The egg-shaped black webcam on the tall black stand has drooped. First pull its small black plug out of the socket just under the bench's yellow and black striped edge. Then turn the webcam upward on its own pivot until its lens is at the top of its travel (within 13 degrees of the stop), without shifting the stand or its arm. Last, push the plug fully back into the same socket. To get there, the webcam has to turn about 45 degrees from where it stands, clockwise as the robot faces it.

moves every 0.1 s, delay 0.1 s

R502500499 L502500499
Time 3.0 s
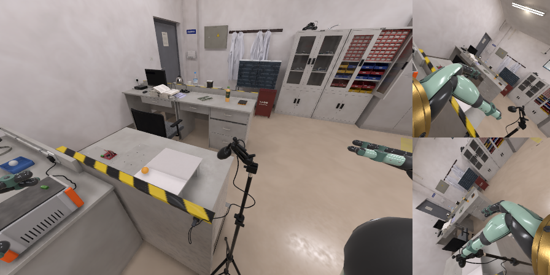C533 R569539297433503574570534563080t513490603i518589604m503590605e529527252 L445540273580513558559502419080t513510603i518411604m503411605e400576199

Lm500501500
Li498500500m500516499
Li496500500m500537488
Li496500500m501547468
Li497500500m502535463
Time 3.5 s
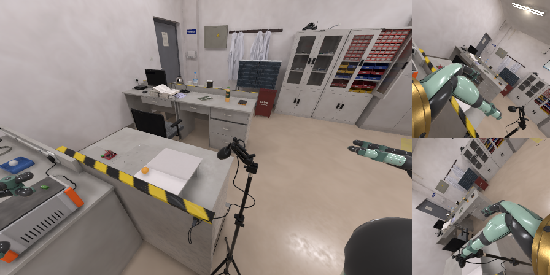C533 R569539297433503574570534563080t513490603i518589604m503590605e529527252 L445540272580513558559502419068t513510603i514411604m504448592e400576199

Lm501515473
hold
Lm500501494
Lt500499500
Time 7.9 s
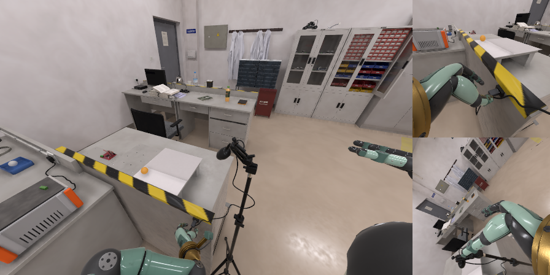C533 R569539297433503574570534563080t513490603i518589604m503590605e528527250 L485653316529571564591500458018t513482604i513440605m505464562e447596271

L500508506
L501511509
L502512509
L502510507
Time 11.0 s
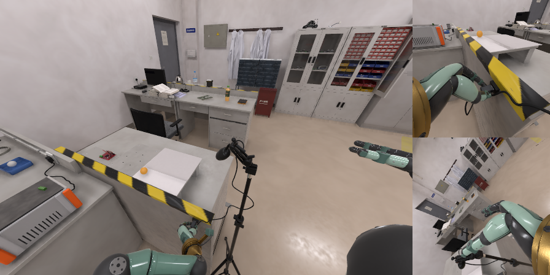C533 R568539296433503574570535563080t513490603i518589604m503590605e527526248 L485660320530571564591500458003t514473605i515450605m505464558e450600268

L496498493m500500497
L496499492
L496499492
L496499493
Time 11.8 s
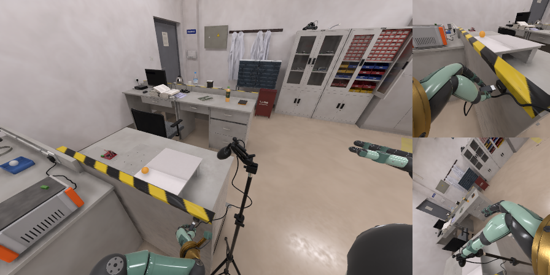C533 R569539297433503574570534563080t513490603i518589604m503590605e529527251 L485660319530571564591500458003t512473604i513451605m505463553e450600270

hold
hold
hold
L499500498
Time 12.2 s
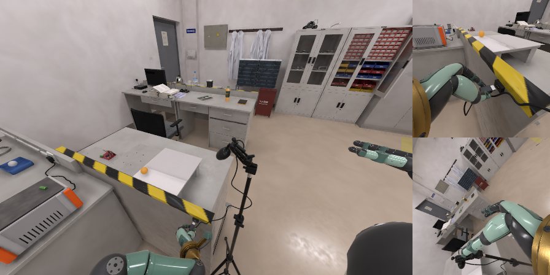C533 R569539297433503574570534563080t513490603i518589604m503590605e527527250 L484660318529571564591500458004t512473604i513451605m505462553e449600269

L499498496t503480492i503518492
R500500499 L499495493501501500500t503483494i503515494
L500490491503502501500t502485495i501513495
L504484492505504504500t502487496i499512496
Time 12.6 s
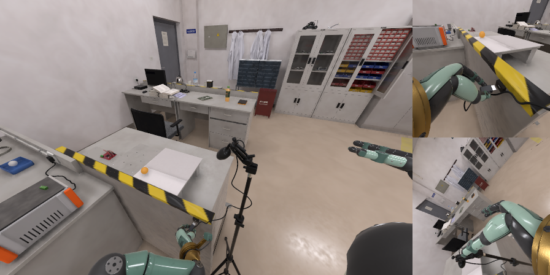C533 R569539297433503574570534563080t513490603i518589604m503590605e528527250 L484658317530570565590501457004t512473604i516450605m505463553e448599270

L509477496508507505500t502488496i500511496
L513471501510509506500t502489497i501510496
L514469506511510508500t502490497
L514470509512510508500t502491498i502510497
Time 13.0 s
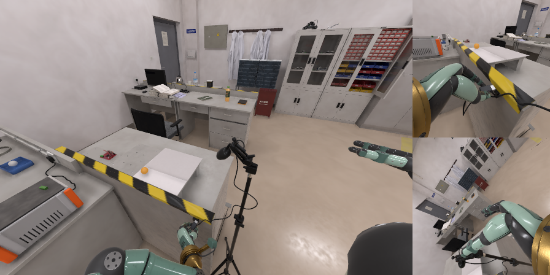C533 R569539297433503574570534563080t513490603i518589604m503590605e528527250 L488648316532565569585512449004t513473604i513449605m505463553e450594271

L513470512512510507500
L512470514512511507500i501509497e503487502
Re500501503 L512471515512511507500i501509497e498493501
L511471516512510507500e497494500
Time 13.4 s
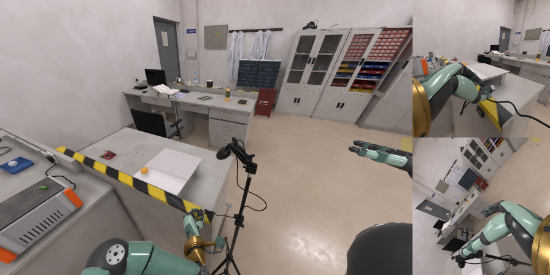C533 R569538297433503574570534563080t513490603i518589604m503590605e527526250 L495632323537555575572534439004t513473605i513449605m505463553e452586272

L511473517512510507500t501491497
L512474516512511507500e500491500
L515474515512511507500e499497500
L517474514512510507500e502501500
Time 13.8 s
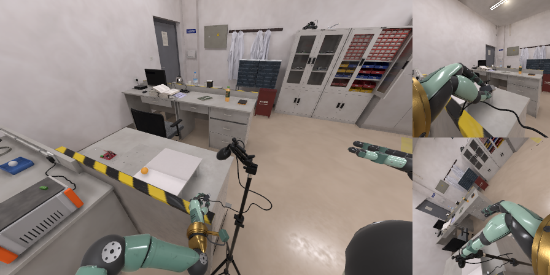C533 R569540297433503574570534563080t513490603i518589604m503590605e528527250 L501621331544546577557552437004t513473605i513449605m505463553e452584273

L519474512512510507500e505498501
L522473511512511507500e506499501
Re500500502 L526472510513511508500e506505500
L528471508513510507500e509505499
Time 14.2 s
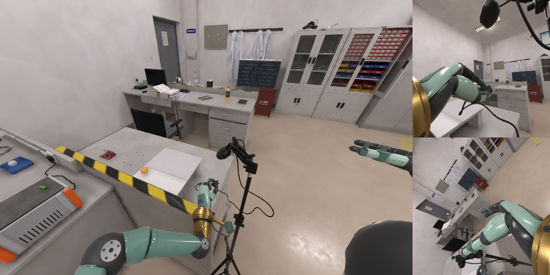C533 R569539297433503574570534563080t513490603i518589604m503590605e528527250 L512608337551537577540569440004t513473604i513449605m505463553e454583272

L526471507511509506500e511505500
L522473506508507505500e511501500
L516477504506505503500
L509482502504503502500
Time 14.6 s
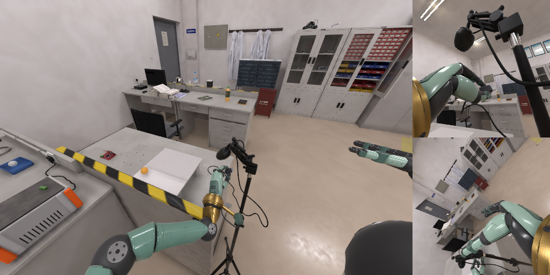C533 R569539297433503574570534563080t513490603i518589604m503590605e527527250 L523596341557531576526581447004t513473604i513449605m505463553e458583272

L504489501
L500494500
L499498498
hold
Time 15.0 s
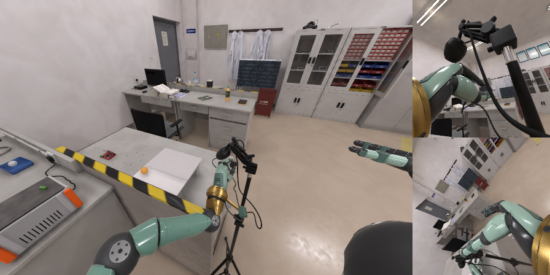C533 R568539297433503574570534563080t513490603i518589604m503590605e527527250 L525592342558530576524582449004t513473604i513449605m505463553e459581272

hold
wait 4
L499499497
hold
hold
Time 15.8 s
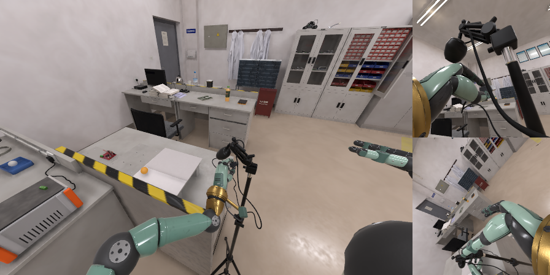C533 R568539297433503574570534563080t513490603i518589604m503590605e527527250 L525592341558530576524582449004t513473604i513449605m505463553e459581272

hold
L496495500500501500500
L494491503t500491498
L493491502
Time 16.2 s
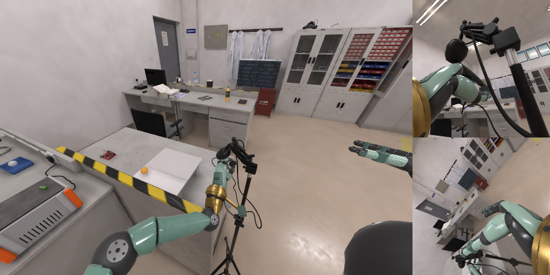C533 R568539297433503574570534563080t513490603i518589604m503590605e527527250 L524590343559530575524582448005t513473605i513449605m505463553e458580272

L494493500
L493495501
L491495502
L491495501
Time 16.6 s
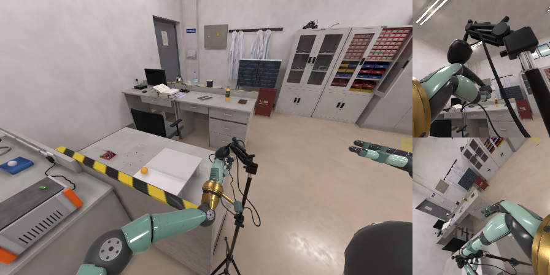C533 R568539297433503574570534563080t513490603i518589604m503590605e527527250 L521588344559530575524582449005t512473605i513449605m505463553e456578272

L491495501
L491494501
L491494501500501500500
L491493501
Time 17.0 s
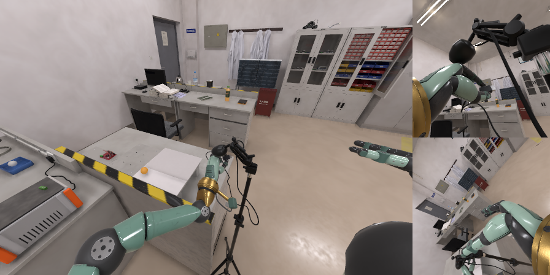C533 R568539296433503574570534563080t513490603i518589604m503590605e527527250 L517586345559529575524583449005t512473605i513449605m505463553e453577272

L491492501
L492492501
L493492500
L495493500
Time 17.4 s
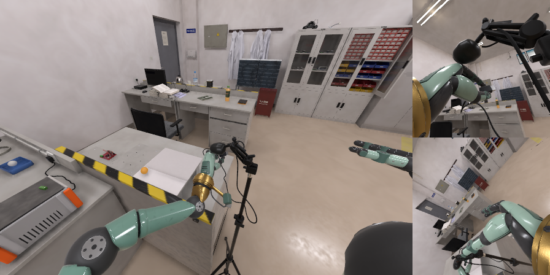C533 R568539296433503574570534563080t513490603i518589604m503590605e527527250 L515583347559529575524583449005t512473605i513449605m505463553e451575272

L497494499
L498496498
L499498498499500501500
L499498498
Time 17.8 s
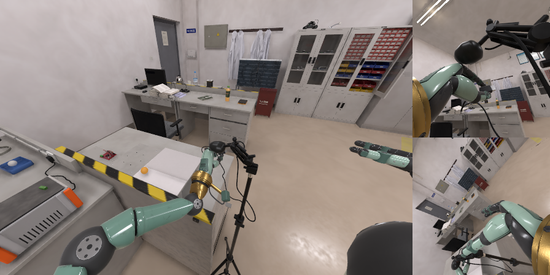C533 R569539296433503574570534563080t513490603i518589604m503590605e528526249 L514582347559529575524582449005t512473605i513449605m505463553e450574271

hold
hold
hold
L496508497499498500500
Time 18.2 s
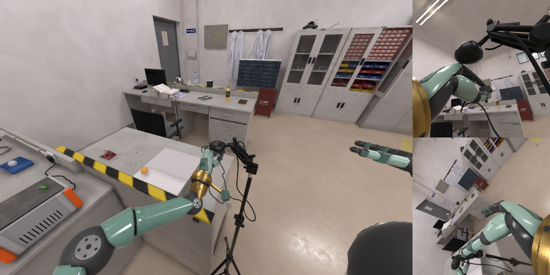C533 R569539296433503574570534563080t513490603i518589604m503590605e528526250 L514581347559530575524582449005t512473605i513449605m505463553e450573271

L493518495497497499500
L488529489493495496500
L484537484490491493500
L484538482489490492500
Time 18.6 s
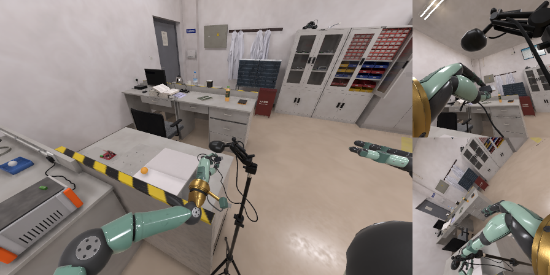C533 R569539297433503574570534563080t513490603i518589604m503590605e527527250 L510591345556533576531577445005t512473605i513449605m505463553e448576272

L485536481488490491500e495520500
L486534481488489491500e495523499
L487532481488489492500e498520499
L487532482488489492500
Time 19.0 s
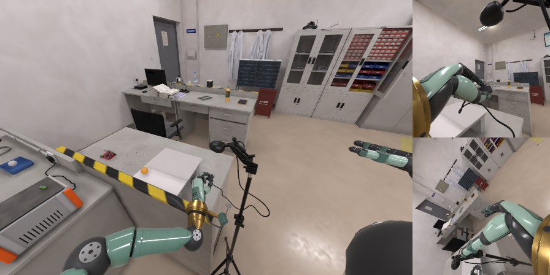C533 R569539297433503574570534563080t513490603i518589604m503590605e528527250 L502609336547541578552559438005t512473605i513449605m505463553e445587272

L486533482488489492500
L486534482488490491500
L486534482488490491500
L485535482488489492500
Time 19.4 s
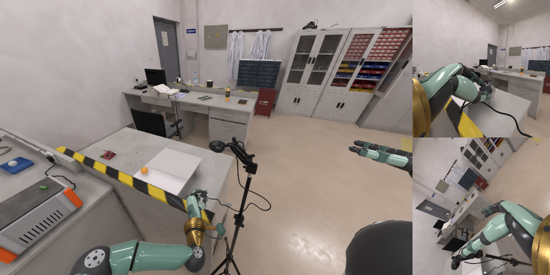C533 R569539297433503574570534563080t513490603i518589604m503590605e528527250 L497622330541548577566542438005t512473605i513449605m505463553e444593271

L485535482488489492500
L485535483488489492500
L485535483488490492500
L486535483488490492500
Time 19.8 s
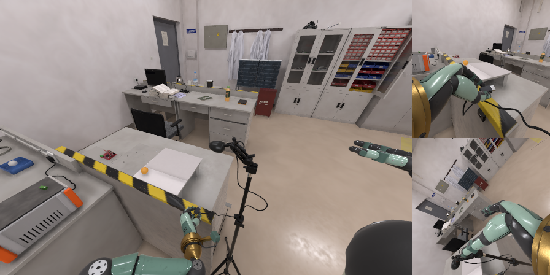C533 R569539297433503574570534563080t513490603i518589604m503590605e528527250 L489641322535558573581520445005t512473605i513449605m505463553e442603268

L487534485489489492500e497520490
L489530488490491493500
L492525492491492494500t502491497
L496519498493494495500
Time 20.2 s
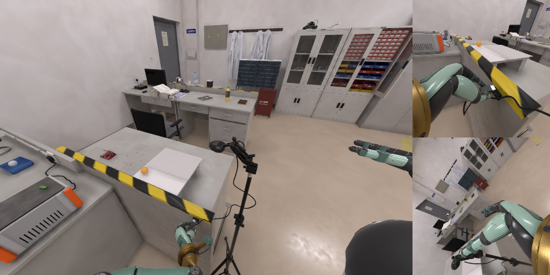C533 R569539297433503574570534563080t513490603i518589604m503590605e528527250 L484655317531566568590503456005t512473605i513449605m505463553e442611264

L499514503495496496500
L500509504497497498500
L501504504
L501501503
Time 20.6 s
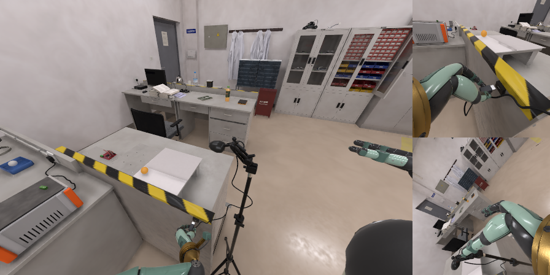C533 R569539297433503574570534563080t513490603i518589604m503590605e528527250 L484659319531568566592497460005t513473604i513449605m505463553e444612263

hold
L500499499500500499500
hold
hold
